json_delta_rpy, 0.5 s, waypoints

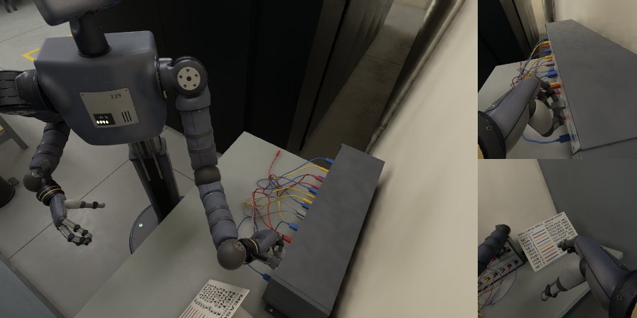R 312 -117 243, 22 86 -46, 97 -14 20, 96, tips 15 -12 123, 21 106 124, 4 106 125, -13 107 122, -28 104 102. L 507 415 172, 27 42 -87, 79 -61 -4, 4, tips 15 -34 105, 18 -61 109, 6 -45 62, -10 -43 56, -22 -41 51. Base. Camera 749 209 979, -62 16 -77, 22 98 3

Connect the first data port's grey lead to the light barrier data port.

{"right": {"position": {"x": 2.5, "y": 1.5, "z": -0.9}, "rotation": {"roll": -0.1, "pitch": 0.2, "yaw": 0.0}, "thumb": {"thumb_x": -0.1, "thumb_y": 0.1, "thumb_z": 0.0}, "index": {"index_x": 0.0, "index_y": -0.1, "index_z": 0.0}, "middle": {"middle_x": 0.0, "middle_y": -0.1, "middle_z": 0.0}, "ring": {"ring_x": 0.0, "ring_y": -0.1, "ring_z": 0.0}, "little": {"little_x": 0.0, "little_y": -0.1, "little_z": 0.1}}, "left": {"position": {"x": -2.5, "y": -1.1, "z": 0.9}, "rotation": {"roll": 0.0, "pitch": -0.1, "yaw": 0.0}, "grip": 0.00, "thumb": {"thumb_x": -0.2, "thumb_y": 0.9, "thumb_z": -0.1}, "index": {"index_x": 0.0, "index_y": 0.8, "index_z": 0.0}, "middle": {"middle_x": 0.0, "middle_y": 0.8, "middle_z": 0.5}, "ring": {"ring_x": -0.2, "ring_y": -0.3, "ring_z": -0.2}, "little": {"little_x": 0.4, "little_y": 0.0, "little_z": 0.0}}, "base": {"forward": 0.1, "left": 0.0, "turn_left": 0.0}}
